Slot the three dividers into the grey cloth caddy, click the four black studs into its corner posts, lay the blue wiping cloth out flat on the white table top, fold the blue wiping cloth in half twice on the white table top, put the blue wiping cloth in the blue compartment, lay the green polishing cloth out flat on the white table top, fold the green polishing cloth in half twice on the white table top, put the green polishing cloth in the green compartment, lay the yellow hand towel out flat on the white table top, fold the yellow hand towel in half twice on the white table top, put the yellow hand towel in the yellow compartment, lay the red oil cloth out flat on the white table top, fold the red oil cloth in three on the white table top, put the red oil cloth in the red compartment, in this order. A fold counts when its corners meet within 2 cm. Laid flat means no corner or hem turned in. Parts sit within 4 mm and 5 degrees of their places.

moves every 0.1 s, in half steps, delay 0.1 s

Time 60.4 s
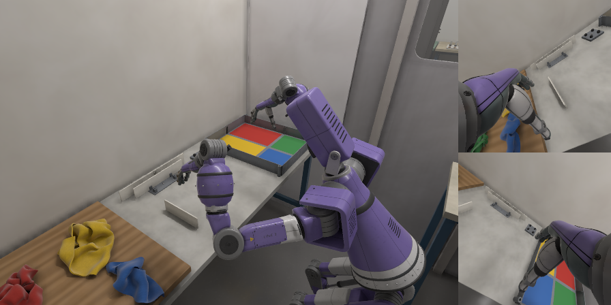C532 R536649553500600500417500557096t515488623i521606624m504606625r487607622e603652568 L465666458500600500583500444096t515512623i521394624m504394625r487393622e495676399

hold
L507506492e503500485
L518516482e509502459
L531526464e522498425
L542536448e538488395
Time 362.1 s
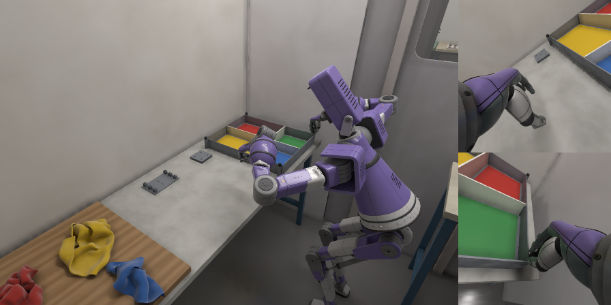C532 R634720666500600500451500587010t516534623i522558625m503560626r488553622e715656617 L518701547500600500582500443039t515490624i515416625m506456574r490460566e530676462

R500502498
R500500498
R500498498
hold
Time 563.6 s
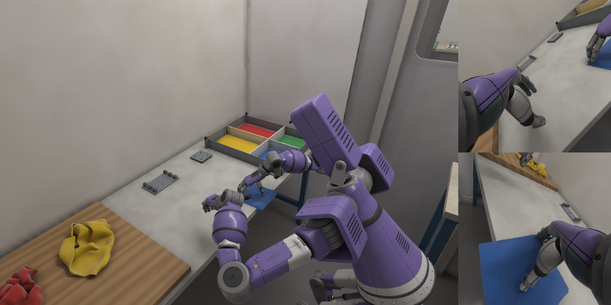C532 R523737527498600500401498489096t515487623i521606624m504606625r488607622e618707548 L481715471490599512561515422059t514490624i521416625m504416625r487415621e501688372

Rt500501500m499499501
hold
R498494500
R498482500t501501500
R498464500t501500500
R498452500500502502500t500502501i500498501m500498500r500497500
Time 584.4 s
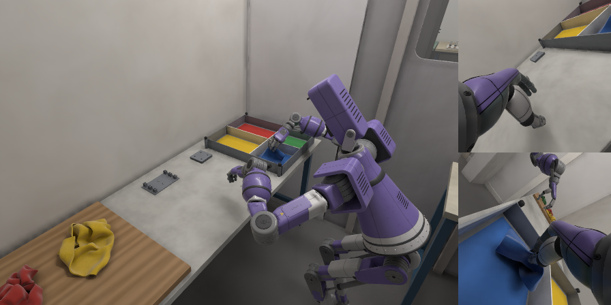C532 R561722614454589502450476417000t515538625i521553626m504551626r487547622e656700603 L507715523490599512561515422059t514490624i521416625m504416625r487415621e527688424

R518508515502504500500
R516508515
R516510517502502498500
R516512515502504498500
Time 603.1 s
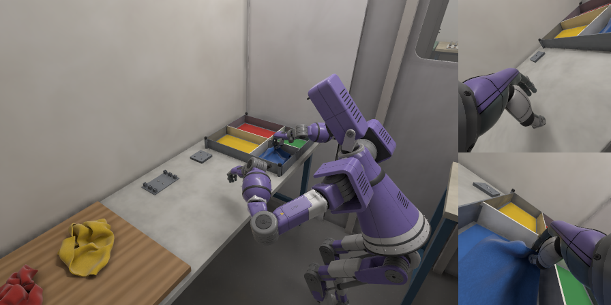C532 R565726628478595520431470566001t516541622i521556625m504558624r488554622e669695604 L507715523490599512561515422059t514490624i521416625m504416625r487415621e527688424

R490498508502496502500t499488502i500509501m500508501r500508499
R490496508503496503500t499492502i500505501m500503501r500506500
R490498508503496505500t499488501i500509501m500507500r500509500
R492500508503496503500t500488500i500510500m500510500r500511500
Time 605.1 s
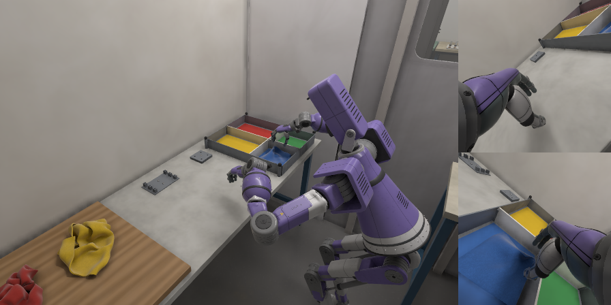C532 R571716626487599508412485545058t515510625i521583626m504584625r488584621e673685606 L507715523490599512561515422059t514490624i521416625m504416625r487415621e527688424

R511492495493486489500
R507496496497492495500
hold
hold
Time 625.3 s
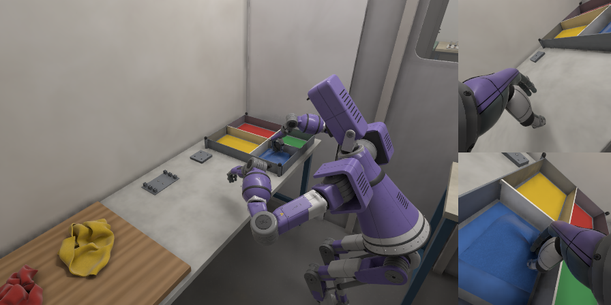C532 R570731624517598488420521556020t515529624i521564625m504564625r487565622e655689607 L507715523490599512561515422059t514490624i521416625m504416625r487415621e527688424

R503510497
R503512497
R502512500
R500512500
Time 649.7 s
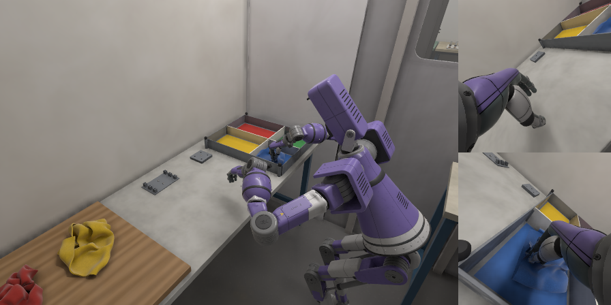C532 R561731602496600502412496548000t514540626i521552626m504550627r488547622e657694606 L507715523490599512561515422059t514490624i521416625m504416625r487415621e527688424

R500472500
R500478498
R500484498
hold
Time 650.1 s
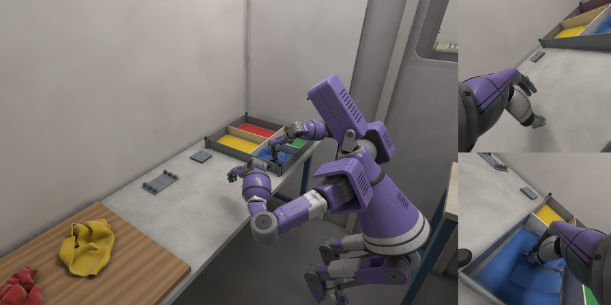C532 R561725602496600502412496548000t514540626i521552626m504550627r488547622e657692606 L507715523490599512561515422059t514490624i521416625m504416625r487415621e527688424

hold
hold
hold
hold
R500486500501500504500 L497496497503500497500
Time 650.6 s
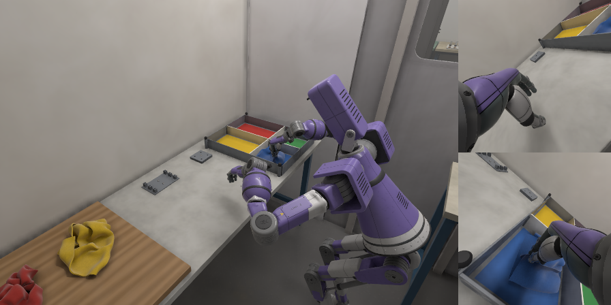C532 R561724602496600502412496548000t515540626i521553626m504550627r488547622e657692606 L507715523490599512561515422059t514490624i521416625m504416625r487415621e527688424

R500468500504500507500 L494492493505500493500
R500446500507498511500e510478506 L490488490508500490500
R500432498507496513500 L487486489511500487500
R499424496507496515500 L484486485511500485500
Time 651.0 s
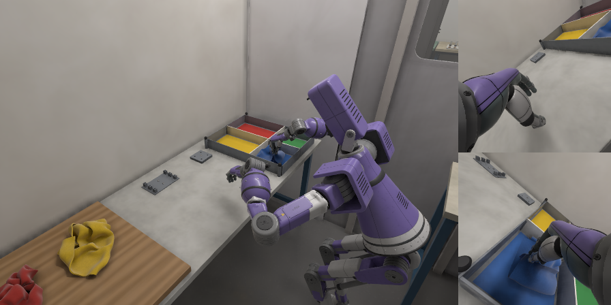C532 R561718602491600505412490547000t515540626i521553626m504550627r488547622e658689607 L506714522495599516561515423059t514490624i521416625m504416625r487415621e528687422

R497424497507498515500 L484484483511500485500
R496424499507498513500 L486482485513500485500
R494424499507498513500 L489482486513500485500
R494426499507496515500 L487482489513500485500
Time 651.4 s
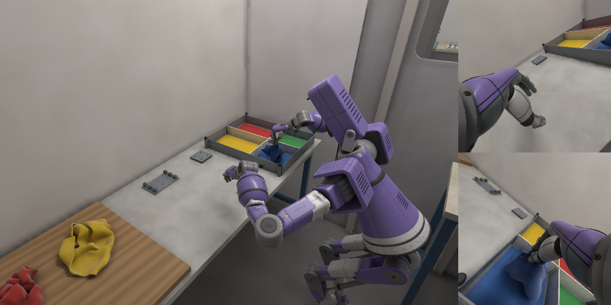C532 R560701602481598510413478544000t515540626i521553626m504550627r488547622e658685608 L504710519506597524563515424059t514490624i521416625m504416625r487415621e530684416

R491426498508494517500e499476504 L486482491515500484500
R491420496506494517500 L488480490516500482500
R492420492506492517500 L490480492518502482500
R490418492508492519500 L490480494520502481500
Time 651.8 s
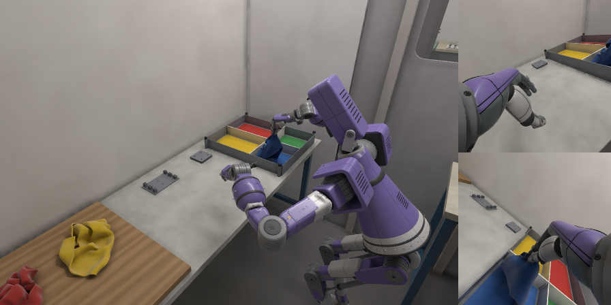C532 R557684601469594514415466540000t515540626i521553626m504549627r488547622e657680609 L501706517518592535565516426059t514490624i521416625m504416625r487415621e532683413

R488420490508492519500 L490480494522502481500
R486422491506492519500 L490478494520502481500
R486422491506492519500 L488478494520502481500
R483420489508492519500e482478502 L489480498522502481500
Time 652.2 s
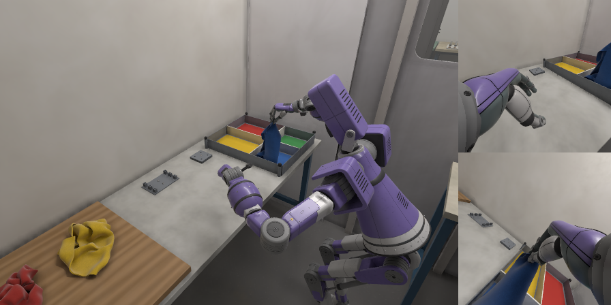C532 R554666599455588517418452532000t515540626i521553626m504549627r488547622e654677609 L500701516531582548566518427059t514490624i521416625m504416625r487415621e534682410

R481420488508490519500 L492482502522502481500
R482422482506488519500 L494480501520502481500
R480426474504484518500 L496480501518502482500
R477428462504482518500 L497480503516502482500
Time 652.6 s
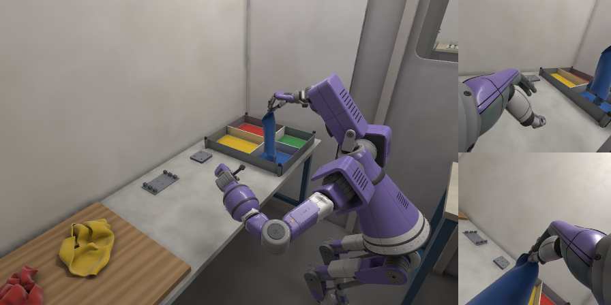C532 R550648596442580517424440523000t515540626i521553626m504549626r488547622e649672610 L498696517543568560568520429059t514490624i521416625m504416625r487415621e534684410

R473432455503482516500 L497480505516502482500
R471434453502482516500 L499482506516502482500e499508506
R470438458502482516500 L497482507517502484500
R468438456502482516500 L499482506517502484500
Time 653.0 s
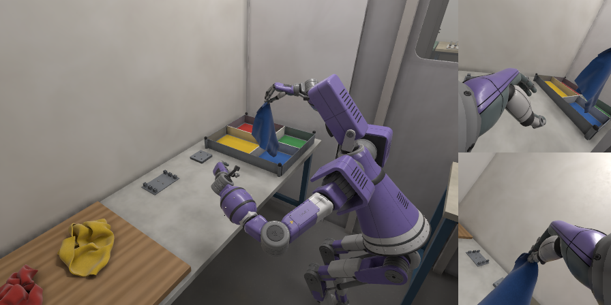C532 R544633587431572510429430512000t516540626i521553626m504549626r488547622e640668608 L498691518552553567569520431059t514490624i521416625m504416625r487415621e534687411

R467440454503482516500 L501484504517500484500
R473452463503486512500 L500486502513500487500
R482466473502490510500 L500492500510502490500
R491482488 L500494500
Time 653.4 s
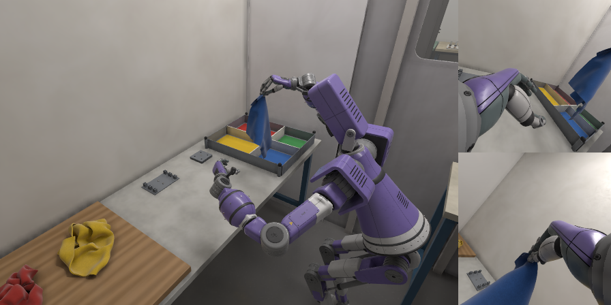C532 R537620578423564503436423502000t516540626i521553626m504549626r488547622e630664606 L498687519558539572571520432059t514490624i521416625m504416625r487415621e534690412

L500498500502500498500
hold
hold
hold
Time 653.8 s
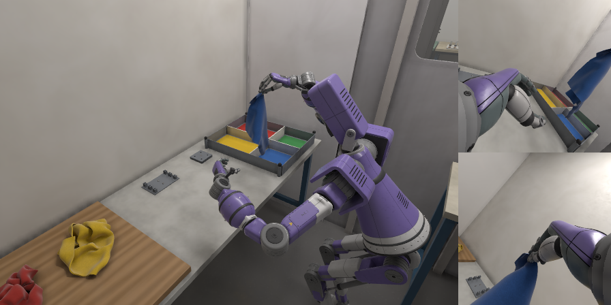C532 R536618576422562501438422500000t516540626i521553626m504548626r488547622e628663605 L498686519559536572571520432059t514490624i521416625m504416625r487415621e534690413

hold
hold
hold
hold
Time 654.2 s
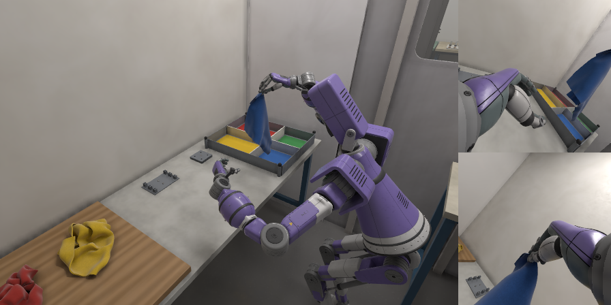C532 R536618576422562501438422500000t516540626i521553626m504548626r488547622e628663605 L498686519559536572571520432059t514490624i521416625m504416625r487415621e534690413

R500500498
hold
hold
hold
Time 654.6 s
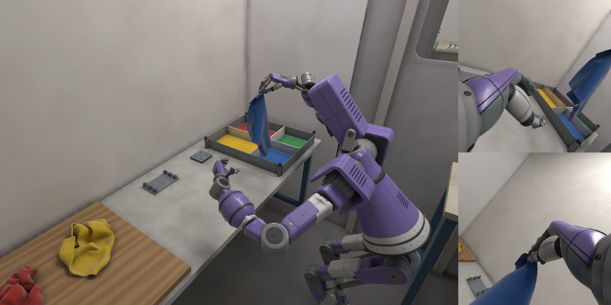C532 R536618576422562501438422500000t517540626i521553626m504548626r488547622e628663605 L498686519559536572571520432059t514490624i521416625m504416625r487415621e534690413

hold
hold
hold
hold
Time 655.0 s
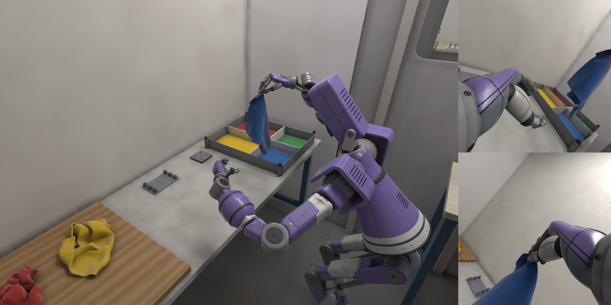C532 R536618576422562501438422500000t517540626i521553626m504548626r488547622e628663605 L498686519559536572571520432059t514490624i521416625m504416625r487415621e534690413

hold
hold
hold
hold
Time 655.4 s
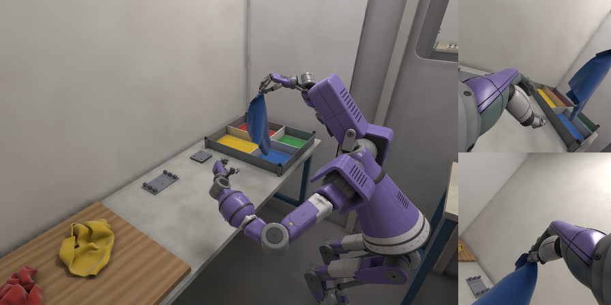C532 R536618576422562501438422500000t517540626i521553626m504548626r488547622e628663605 L498686519559536572571520432059t514490624i521416625m504416625r487415621e534690413

hold
hold
hold
hold
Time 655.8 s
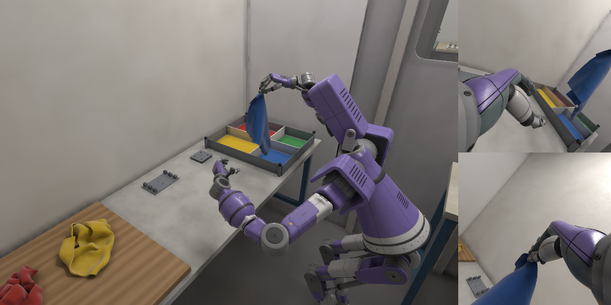C532 R536618576422562501438422500000t517540626i521553626m504548626r488547622e628663605 L498686519559536572571520432059t514490624i521416625m504416625r487415621e534690413

hold
hold
hold
hold
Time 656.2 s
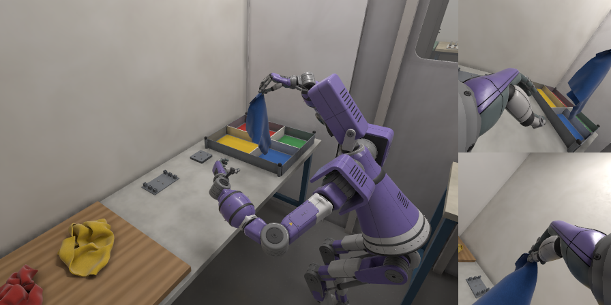C532 R536618576422562501438422500000t517540626i521553626m504548626r488547622e628663605 L498686519559536572571520432059t514490624i521416625m504416625r487415621e534690413

hold
hold
hold
hold
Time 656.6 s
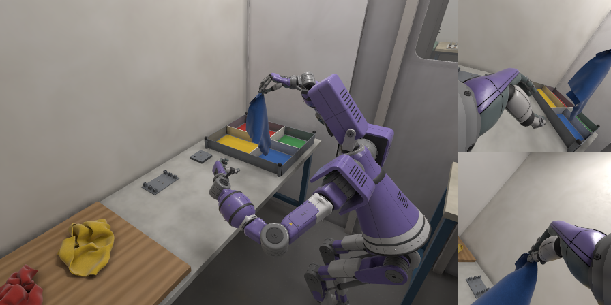C532 R536618576422562501438422500000t517540626i521553626m504548626r488547622e628663605 L498686519559536572571520432059t514490624i521416625m504416625r487415621e534690413

hold
hold
hold
hold
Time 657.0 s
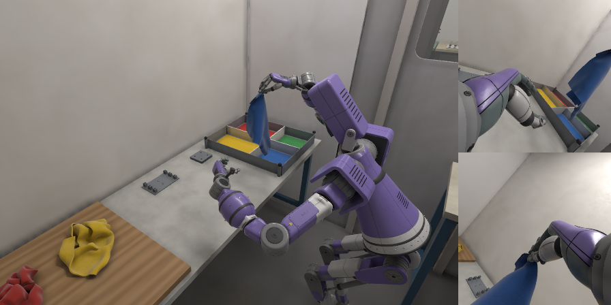C532 R536618576422562501438422500000t517540626i521553626m504548626r488547622e628663605 L498686519559536572571520432059t514490624i521416625m504416625r487415621e534690413

hold
hold
hold
hold
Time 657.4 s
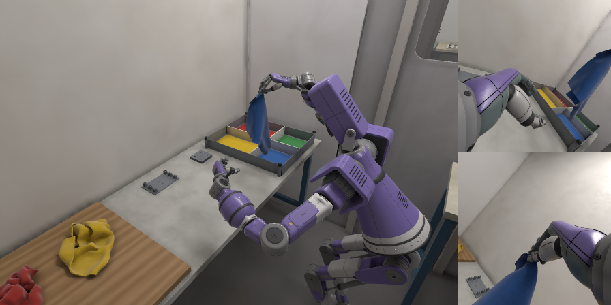C532 R536618576422562501438422500000t517540626i521553626m504548626r488547622e628663605 L498686519559536572571520432059t514490624i521416625m504416625r487415621e534690413

hold
hold
B500501500
B500504500
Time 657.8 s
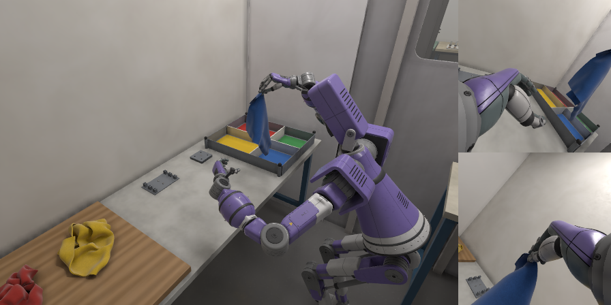C532 R536618576422562501438422500000t517540626i521553626m504548626r488547622e628663605 L498686519559536572571520432059t514490624i521416625m504416625r487415621e534690413

R500500500 B499508500
B498513500
B497518500
B497522500
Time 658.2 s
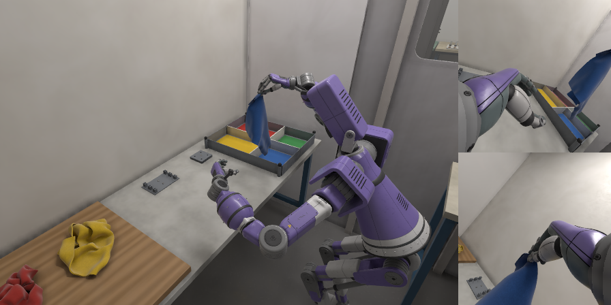C532 R534618572422562501438422500000t517540626i521553626m504548626r488547622e627663602 L496686515559536572571520432059t514490624i521416625m504416625r487415621e533690410

B497526500
B496530500
B496532500
B496534500
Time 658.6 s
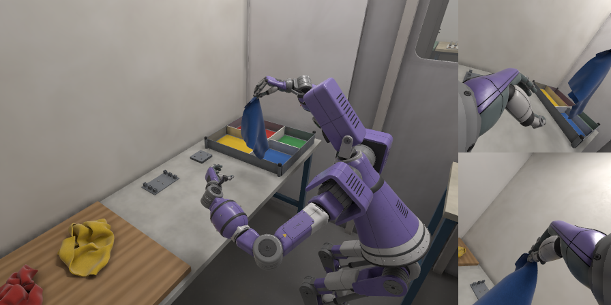C532 R528618562422562501438422500000t517540626i521553626m504548626r488547622e621663593 L490686505559536572571520432059t514490624i521416625m504416625r487415621e527690400

B496536500
B495537500
B495536500
L502500502 B495536500
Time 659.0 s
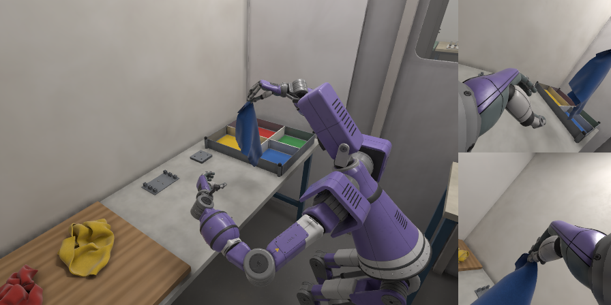C532 R520618548422562501438422500000t517540626i521553626m504548626r488547622e614663579 L482686491559536572571520432059t514490624i521416625m504416625r487415621e519690386

B496534500
B496532500
B496530500
B497527500
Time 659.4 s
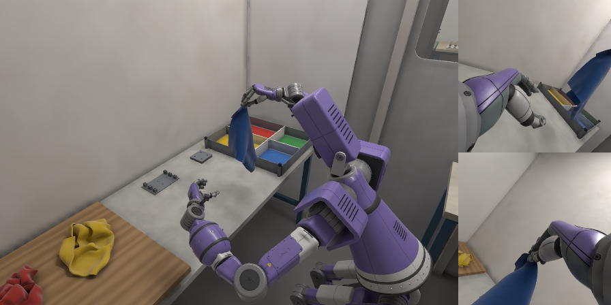C532 R513618535422562501438422500000t517540626i521553626m504548626r488547622e606663566 L475686478559536572571520432059t514490624i521416625m504416625r487415621e512691373

B497523500
B498518500
B498513500
B499509500
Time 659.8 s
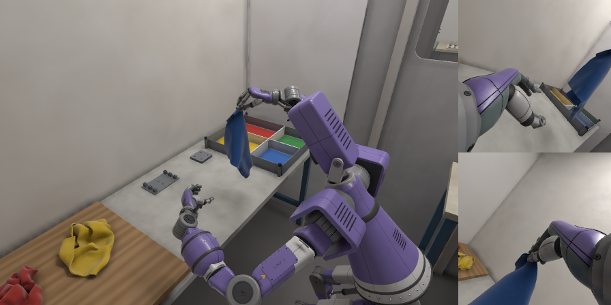C532 R508618526422562501438422500000t517540626i521553626m504548626r488547622e601663557 L470686470559536572571520432059t514490624i521416625m504416625r487415621e507691364

hold
hold
hold
hold
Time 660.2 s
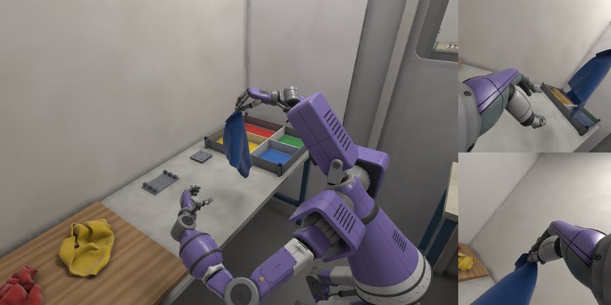C532 R507618525422562501438422500000t517540626i521553626m504548626r488547622e600663555 L470686468559536572571520432059t514490624i521416625m504416625r487415621e506691362

hold
hold
hold
hold
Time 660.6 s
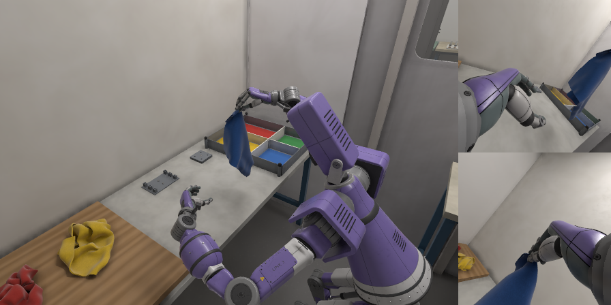C532 R507618525422562501438422500000t517540626i521553626m504548626r488547622e600663555 L470686468559536572571520432059t514490624i521416625m504416625r487415621e506691362

hold
hold
hold
hold
